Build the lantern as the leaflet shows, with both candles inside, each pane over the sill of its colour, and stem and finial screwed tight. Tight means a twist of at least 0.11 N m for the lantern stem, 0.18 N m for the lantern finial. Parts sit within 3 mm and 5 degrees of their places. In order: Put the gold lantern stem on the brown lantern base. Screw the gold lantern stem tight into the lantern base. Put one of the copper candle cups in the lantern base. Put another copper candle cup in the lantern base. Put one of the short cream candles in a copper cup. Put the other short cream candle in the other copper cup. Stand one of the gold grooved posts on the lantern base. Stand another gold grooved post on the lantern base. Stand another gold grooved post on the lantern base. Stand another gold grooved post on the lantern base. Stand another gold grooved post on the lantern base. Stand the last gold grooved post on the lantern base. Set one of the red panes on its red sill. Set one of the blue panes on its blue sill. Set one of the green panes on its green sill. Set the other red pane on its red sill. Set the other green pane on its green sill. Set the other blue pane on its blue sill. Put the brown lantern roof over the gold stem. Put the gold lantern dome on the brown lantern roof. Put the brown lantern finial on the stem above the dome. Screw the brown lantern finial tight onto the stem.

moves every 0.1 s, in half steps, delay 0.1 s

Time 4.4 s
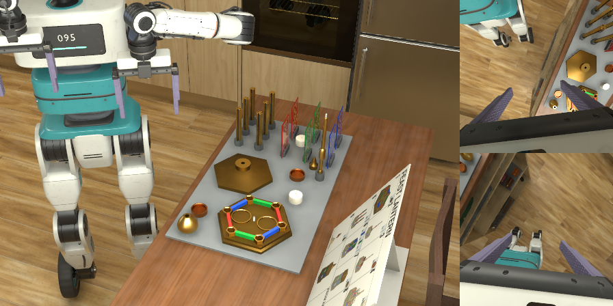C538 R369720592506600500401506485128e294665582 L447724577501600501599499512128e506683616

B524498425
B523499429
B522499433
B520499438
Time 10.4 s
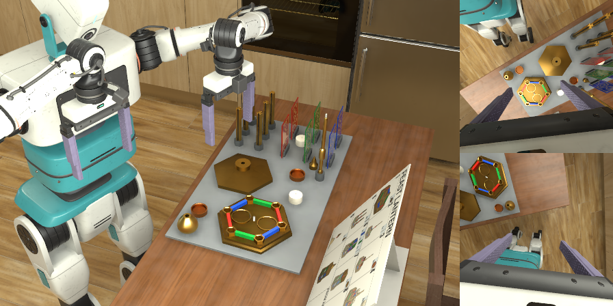C538 R430720518505600504437506423128e379665460 L499724560500600501566499575128e518683623

B506500517
B506500516
B506500515
B506500514
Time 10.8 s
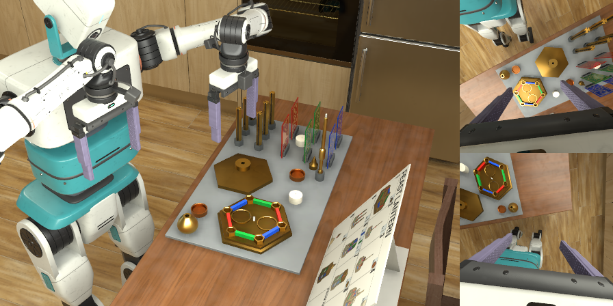C538 R435720518505600504441506420128e387665457 L502724563500600501562499579128e518683627

B505500514
B505500513
B504500511
B504500510
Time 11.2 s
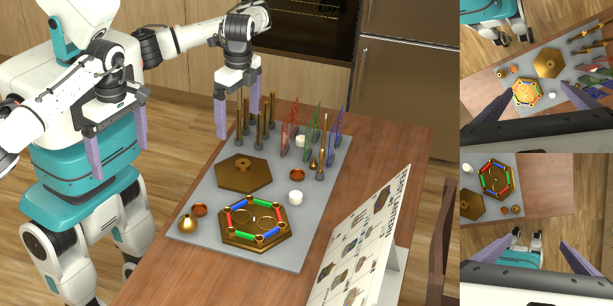C538 R440720519504600504444506417128e394665456 L504724566500600501558499581128e518683631

B503500509
B503500507
B502500506
B502500505
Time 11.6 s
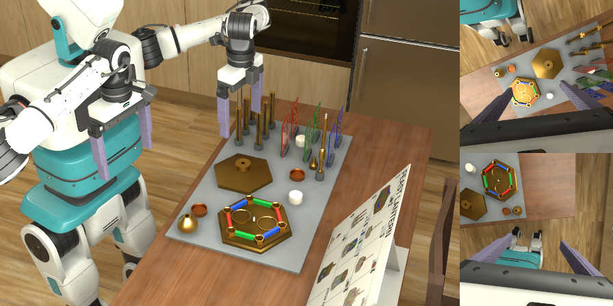C538 R442720519504600504446506416128e399665455 L505724568500600501556499583128e517683633

B501500503
hold
hold
hold
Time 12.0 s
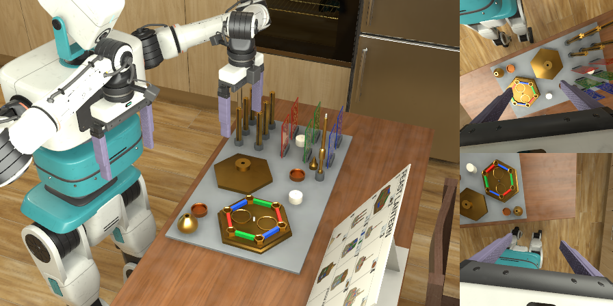C538 R443720519504600504447506415128e400665454 L506724569500600501556499583128e517683634

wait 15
L503500500500498500500
L508500501500494500500e496490505
L515500503500488500500e493482511
L519498505500482500500e493480513
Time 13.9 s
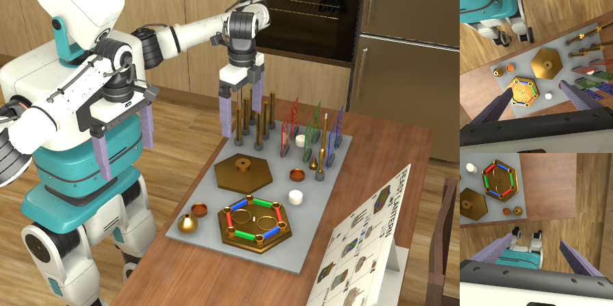C538 R443720519504600505447506415128e400665454 L506724569500600501554499584128e517682635

L526498505500476500500e493482513
L532500506500470500500
L536500507500468500500
L537498509500468500500
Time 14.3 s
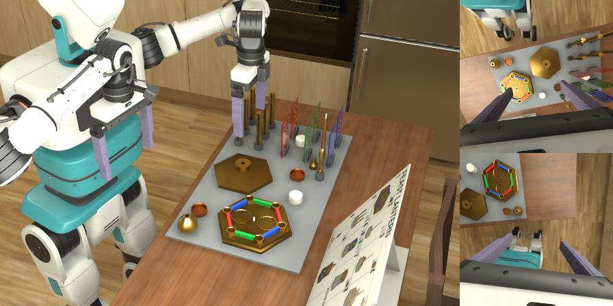C538 R443720519504600504447506415128e400665454 L511724569499600502538499593128e515679637

L536498510500468500500
L536500510499468498500
L537500509500468497500
L536498507502468499500e497494502
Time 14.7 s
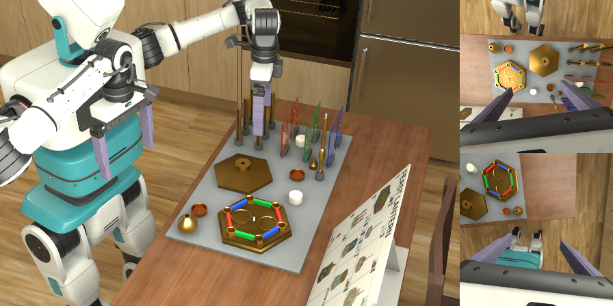C538 R443720519504600505447506415128e400665454 L518723571499600501514499599128e515679639

L538498506500468500500
L538498506500468500500
L536498507500470500500
L533498507500470500500
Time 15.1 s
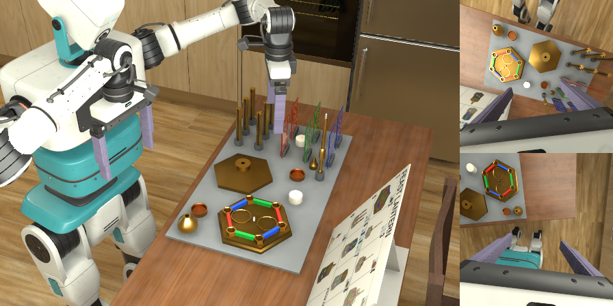C538 R443720519504600504447506415128e400665454 L526723571498600501489499599128e515679639

L529498505500474500500
L524500504500480497500
L517502502500486497500
L508500501500492500500
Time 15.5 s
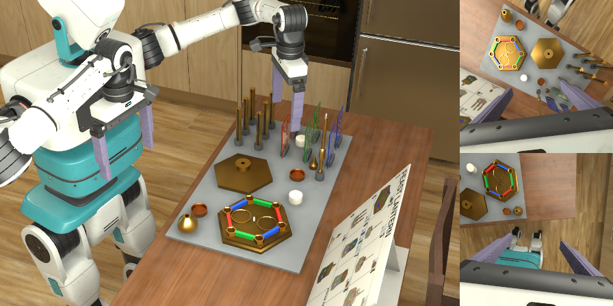C538 R443720519504600504447506415128e400665454 L532723572498600501470499595128e515679639

L503500500
hold
hold
L503498500499496498460
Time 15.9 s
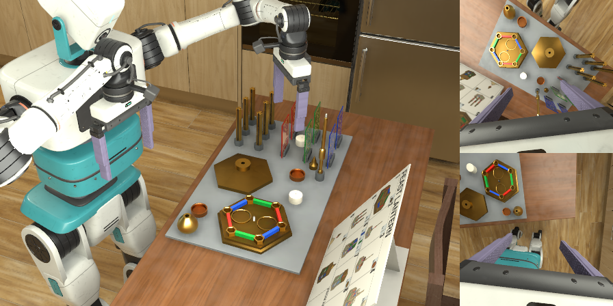C538 R443720519504600504447506415128e400665454 L533723572498600501466498594128e515679638

L508498501500492500460
L515500503500488500460
L521502504500482500460
L526500505500474500460
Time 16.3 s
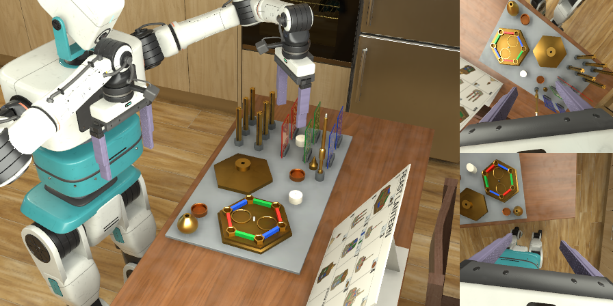C538 R443720519504600505447506415128e400665454 L536723572498600501459499591092e515679638

L532498506500468500460
L533500507500466500500
L536500507499466498500
L537498509500466497500
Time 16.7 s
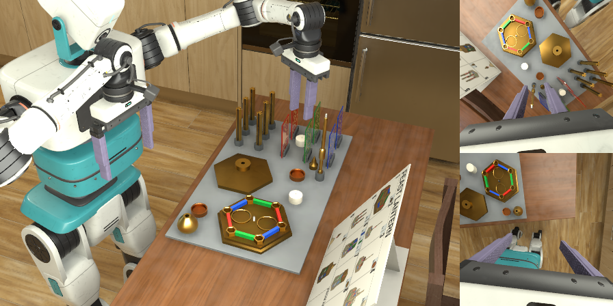C538 R443720519504600504447506415128e400665454 L543723572498600500439499579044e516679637

L537498509502466499500e500490490
L537500509500466500500
L536500507499466498500
L537500509499466498500
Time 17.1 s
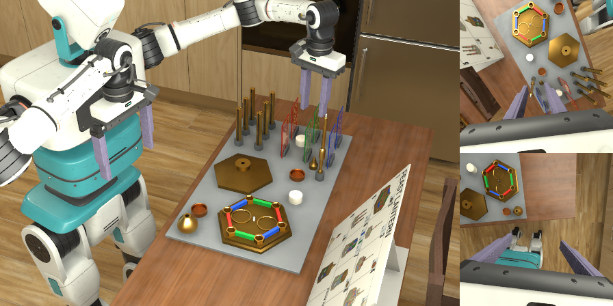C538 R443720519504600504447506415128e400665454 L550722573498600500422499563044e516677635

L535500509500468500500
L529500508502472499500
L525500506500478497500
L518500504499484498500
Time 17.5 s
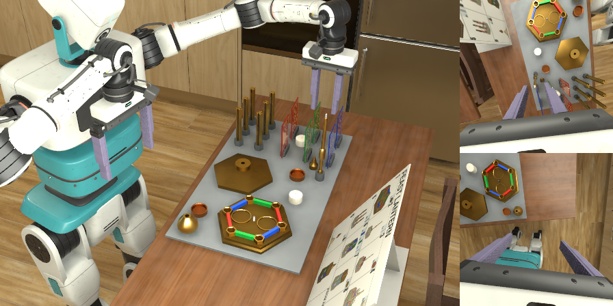C538 R443720519504600504447506415128e400665454 L559723573499600500408499540044e516677632

L510500503500492500500
L503500500500496500500
hold
L500500500
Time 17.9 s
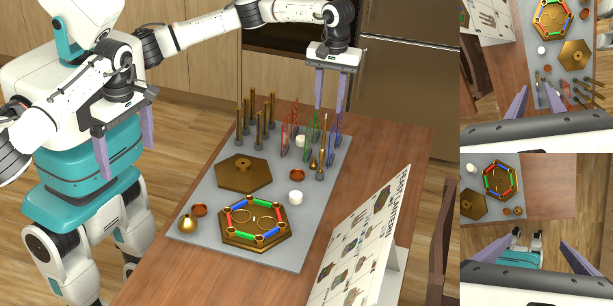C538 R443720519504600504447506415128e400665454 L561723574499600499406499534044e517677631

hold
L500500500500500500480
L500504500
L497512500
L497522500
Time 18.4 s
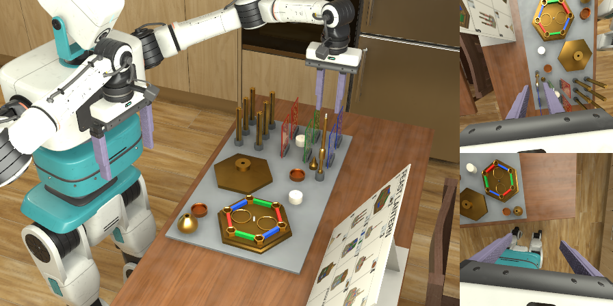C538 R443720519504600505447506415128e400665454 L561723574499600499406499534027e517677631

L496532501
L496544501
L497552502
L498556501500502500500
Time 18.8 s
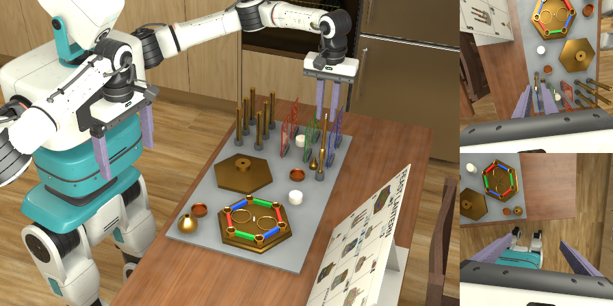C538 R443720519504600505447506415128e400665454 L560730574499600499406499534024e517680633

L502556499
L502548499
L500538500
L500524500
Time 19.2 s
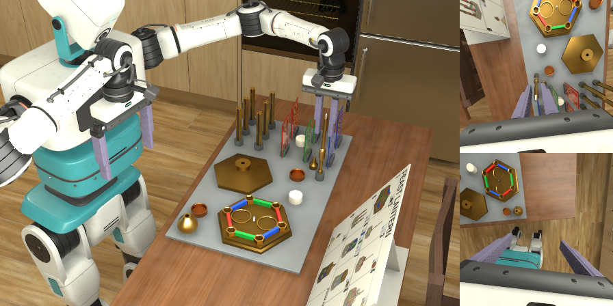C538 R443720519504600505447506415128e400665454 L560743574499600499406499535024e517685635

L501516502
hold
L502502499
hold
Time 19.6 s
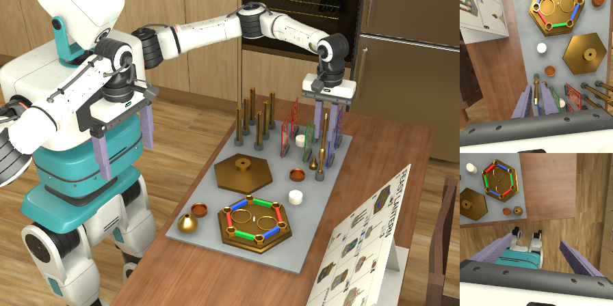C538 R443720519504600505447506415128e400665454 L560746574499600499406499535024e518687636

hold
L500500500500500500476
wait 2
L500498503
hold
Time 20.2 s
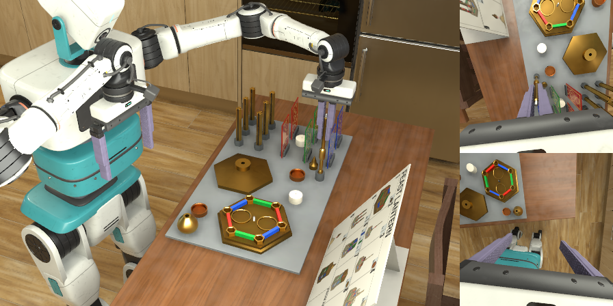C538 R443720519504600504447506415128e400665454 L560746574499600499406499535009e518687636

hold
hold
hold
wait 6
L500494500
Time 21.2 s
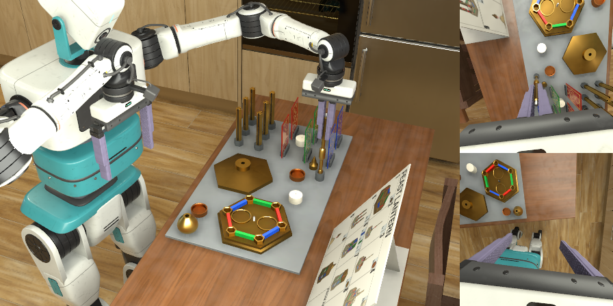C538 R443720519504600505447506415128e400665454 L560745574499600499406499535009e518687636

L500486500
L499476498
L499468498
L500462500e497478492
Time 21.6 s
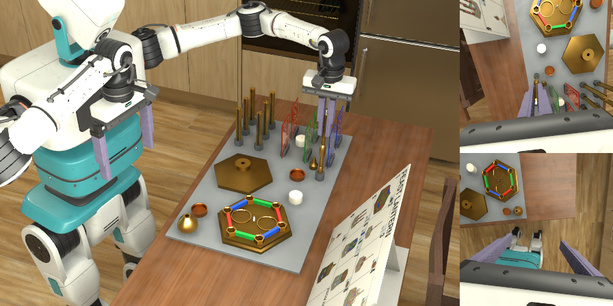C538 R443720519504600504447506415128e400665454 L560743574499600499406499535009e518686636

L500462500
L500470500
L500482500
hold
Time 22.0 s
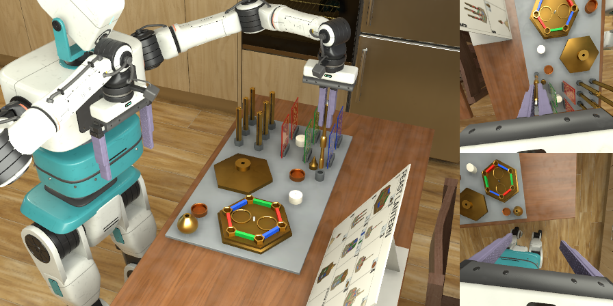C538 R443720519504600504447506415128e400666455 L560735574499600499406499535009e517682634

hold
hold
L495498494500498500500
L489496489500494500500
L480494480500488500500
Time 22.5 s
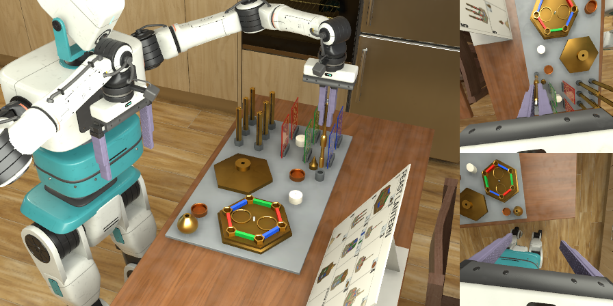C538 R443720519504600504447506415128e400666455 L560734573499600499406499534009e517682634

L472492471500482500500
L461492462501476502500
L452490454501472502500
L446490450500470500500
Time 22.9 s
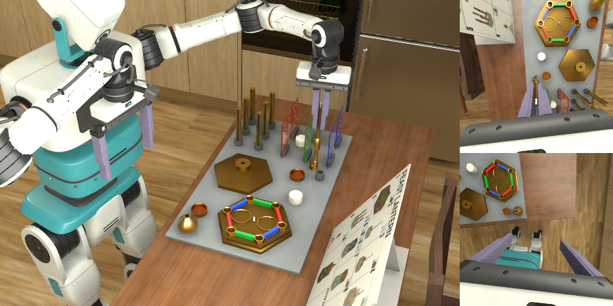C538 R443720519504600504447506415128e400666455 L554733567499600499402499521009e517681632

L445492449498468501500
L447494448498468501500
L447494448500468500500
L445496449500468500500
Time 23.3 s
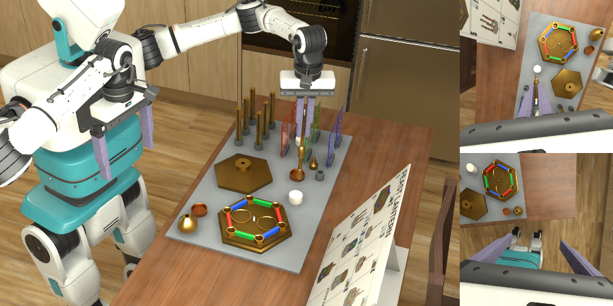C538 R443720519504600504447506415128e400666455 L543731555499600499400499497009e517679627

L445496449498468501500
L445498449498468501500e498482468
L445500449500468500500
L448500449500468500500
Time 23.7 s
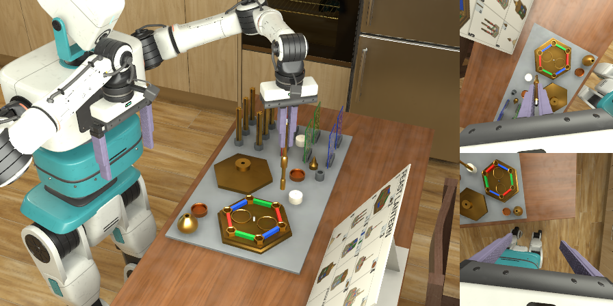C538 R443720519504600504447506415128e400665455 L532731543499600499404499473009e517676620

L448500449498468501500
L450500448498468501500
L451502450500470500500
L461508459500474500500
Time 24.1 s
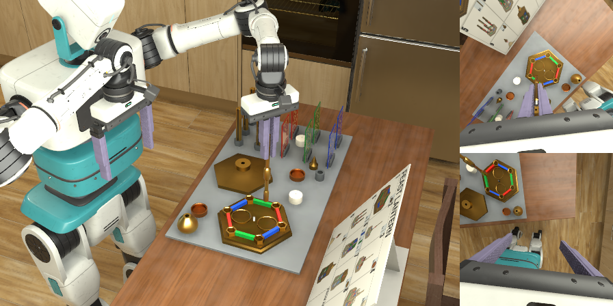C538 R443720519504600504447506415128e400665454 L523731533499600498412499453009e516673611

L472514471498480501500
L485518487498488501500
L495516496500492500500
hold
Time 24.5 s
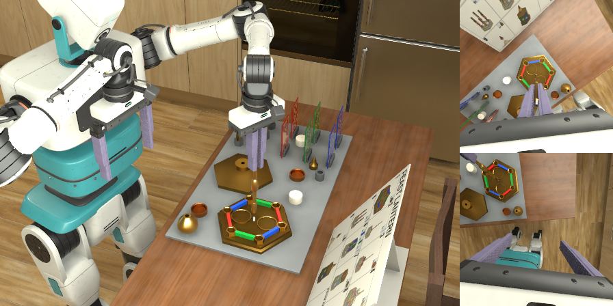C538 R443720519504600504447506415128e400665454 L516733525499600498422498438009e515673605

L498502501
hold
hold
hold
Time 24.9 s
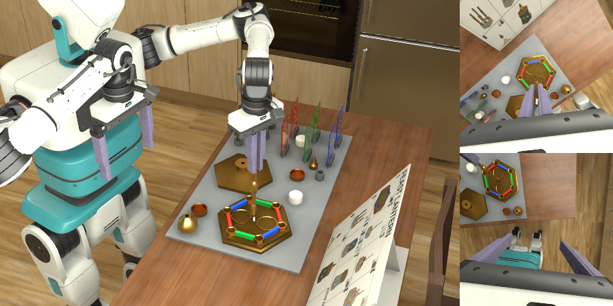C538 R443720519504600504447506415128e400665454 L516735525499600498423498436009e516674605

L502500499
hold
L501502502
L501502502
L503504500
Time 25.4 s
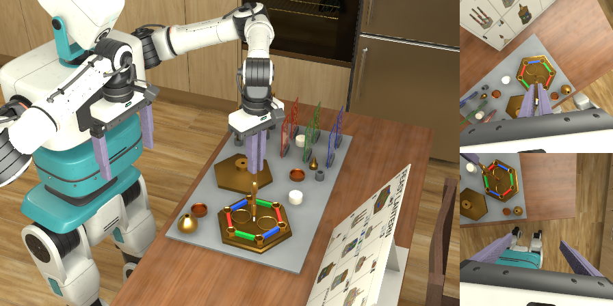C538 R443720519504600505447506415128e400665454 L516735525499600498423499436009e516674605

L503504500
L500504500
L500504500
L500506500
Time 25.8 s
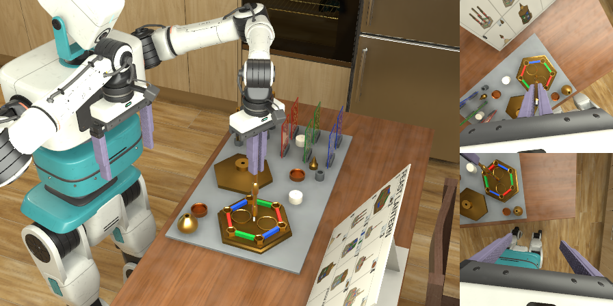C538 R443720519504600505447506415128e400665454 L517736525499600498423498436009e516674605

L500506500
L500506500
L500504500
L500504497
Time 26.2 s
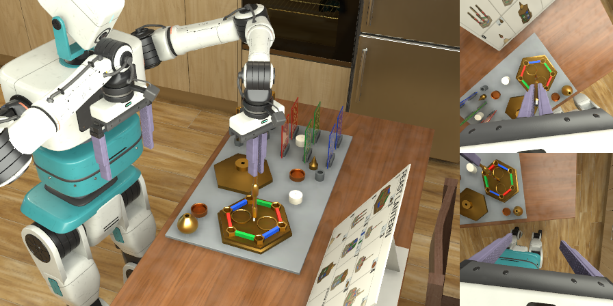C538 R443720519504600505447506415128e400665454 L517737525499600498423499436009e516675605

L500504497
L500506500
L500506500
L500506500
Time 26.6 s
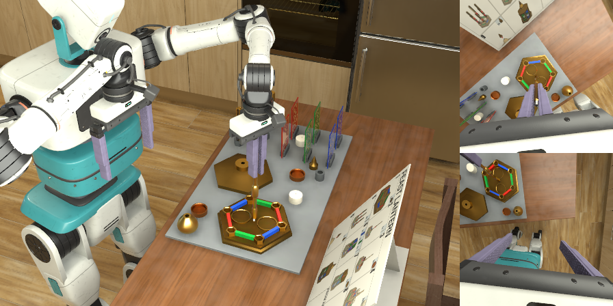C538 R443720519504600504447506415128e400665454 L517738525499600499423499436009e516675605

L500504500
hold
L500502500
hold
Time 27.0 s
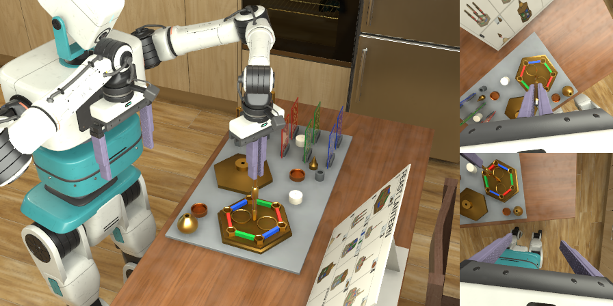C538 R443720519504600504447506415128e400665454 L517739525499600499423499436009e516676605

hold
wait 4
L500500500
L501502502
hold
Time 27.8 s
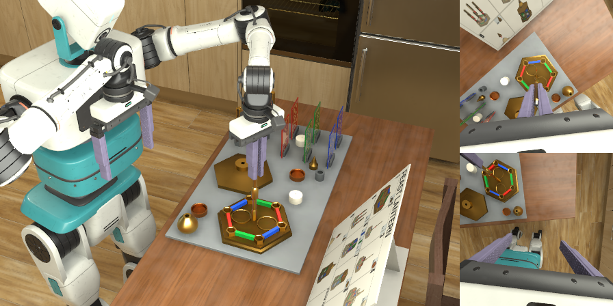C538 R443720519504600504447506415128e400665454 L517740525499600498423499436009e516676605

L500502500
hold
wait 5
L503500500500504500500
L503500500500534500500
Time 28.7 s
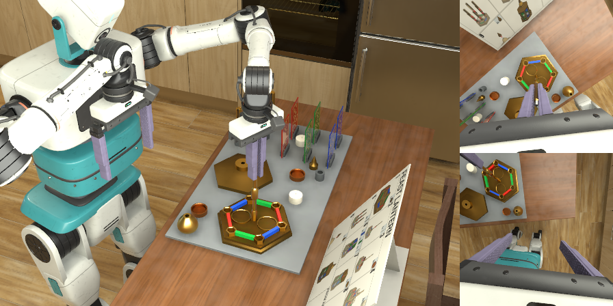C538 R443720519504600504447506415128e400665454 L516740525500600498423499436009e516676605

L503502500500570500500
L503504500500586500500
L503504500500590500500
L503504500500590500500
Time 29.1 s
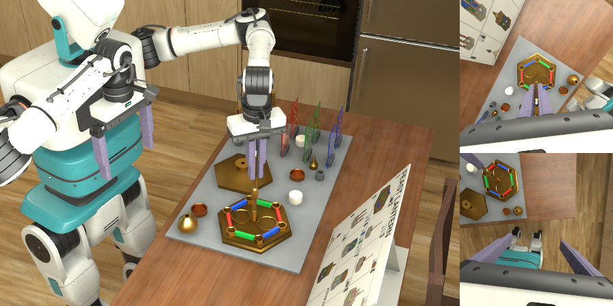C538 R443720519504600504447506415128e400665454 L514740525499600499403499474009e517678605

L503504500499590498500
L503504500499592498500
L504504499500592500500
L504504499500592500500
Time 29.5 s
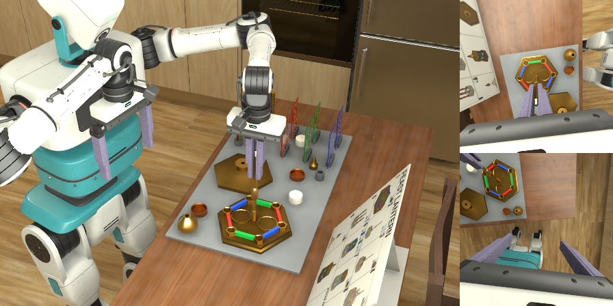C538 R443720519504600505447506415128e400665454 L512740527498600499409499542009e518681605

L504504499499590498500
L504504499499590498500
L504504499499592498500
L504504499499592498500
